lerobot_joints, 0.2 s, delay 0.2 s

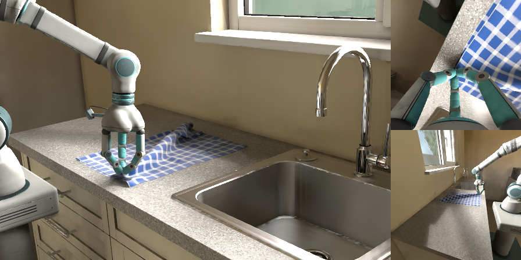R joints 25 -19 25 118 -3 62 -24, 297 -219 39, -12 0 -99, 99 2 -12, 3, tips 0 -10 178, 10 6 179, -12 3 176. Camera -367 -1386 538, 60 75 -29, 77 -63 -5
{"j1.pos": 25.0, "j2.pos": -18.7, "j3.pos": 25.1, "j4.pos": 117.9, "j5.pos": -3.2, "j6.pos": 62.1, "j7.pos": -24.2, "grip.pos": 2, "thumb_x.pos": 0.0, "thumb_y.pos": -10.1, "thumb_z.pos": 178.2, "index_x.pos": 9.7, "index_y.pos": 5.6, "index_z.pos": 178.8, "middle_x.pos": -12.5, "middle_y.pos": 3.2, "middle_z.pos": 176.2}

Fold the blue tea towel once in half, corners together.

{"j1.pos": 25.3, "j2.pos": -18.0, "j3.pos": 26.4, "j4.pos": 118.5, "j5.pos": -3.3, "j6.pos": 59.5, "j7.pos": -24.4, "grip.pos": 10, "thumb_x.pos": 0.0, "thumb_y.pos": 14.1, "thumb_z.pos": 161.6, "index_x.pos": -23.3, "index_y.pos": -14.2, "index_z.pos": 151.3, "middle_x.pos": 15.2, "middle_y.pos": -8.6, "middle_z.pos": 155.4}
